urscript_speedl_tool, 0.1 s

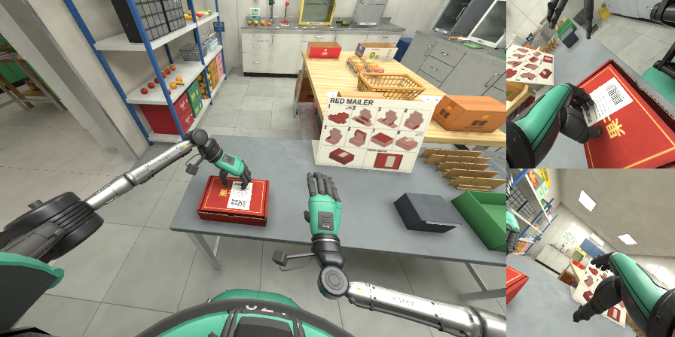R 162 422 276, 10 57 81, 7 -82 57, 96, tips 15 -12 123, 22 106 124, 4 107 125, -13 107 122, -28 104 102. L -70 503 374, 0 100 -1, -99 0 13, 42, tips 16 -18 124, 21 -76 125, 4 -73 124, -13 -77 122, -27 -79 109. Base. Head 6 44. Camera 588, 0 74 67, 100 1 0

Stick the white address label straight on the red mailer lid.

speedl(in_tool([0.000, 0.000, 0.000, 0.00, 0.00, 0.00]), a=5) # right
rq_move(0) # right
set_thumb([0.000, 0.000, 0.000]) # right
set_index([0.000, 0.000, 0.000]) # right
set_middle([0.000, 0.000, 0.000]) # right
set_ring([0.000, 0.000, 0.000]) # right
set_little([0.000, 0.000, 0.000]) # right
speedl(in_tool([0.000, 0.000, 0.000, 0.00, 0.00, 0.00]), a=5) # left
rq_move(130) # left
set_thumb([0.000, 0.000, 0.000]) # left
set_index([0.000, 0.000, 0.000]) # left
set_middle([-0.004, -0.032, 0.001]) # left
set_ring([0.000, 0.000, 0.000]) # left
set_little([0.000, 0.000, 0.000]) # left
set_base([0.000, 0.000, 0.00])
set_head([0.00, 0.00])
